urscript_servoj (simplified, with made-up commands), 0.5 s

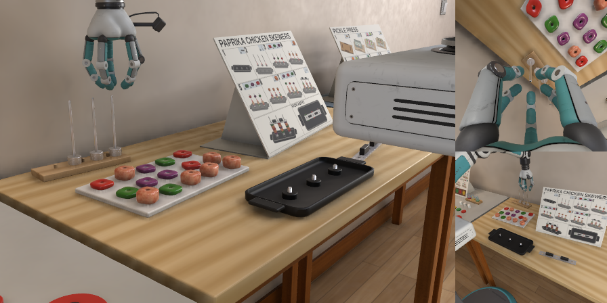R joints -2 59 51 0 70 -80, 778 22 179, 0 0 -100, 14 99 0, 41, tips 0 -33 147, 25 -8 147, 15 21 147, -15 21 147, -25 -8 147. Torso joints 780. Base. Camera -69 669 334, 61 -74 -29, -77 -64 0
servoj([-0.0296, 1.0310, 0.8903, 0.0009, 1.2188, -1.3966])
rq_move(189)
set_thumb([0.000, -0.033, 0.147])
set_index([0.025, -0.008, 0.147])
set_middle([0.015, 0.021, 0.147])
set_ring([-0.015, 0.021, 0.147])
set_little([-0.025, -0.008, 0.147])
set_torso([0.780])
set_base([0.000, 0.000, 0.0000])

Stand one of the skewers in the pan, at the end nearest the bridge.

servoj([-0.0295, 1.0301, 0.8917, 0.0009, 1.2181, -1.3967])
rq_move(211)
set_thumb([0.000, -0.023, 0.145])
set_index([0.019, -0.006, 0.145])
set_middle([0.011, 0.017, 0.145])
set_ring([-0.012, 0.016, 0.145])
set_little([-0.019, -0.006, 0.146])
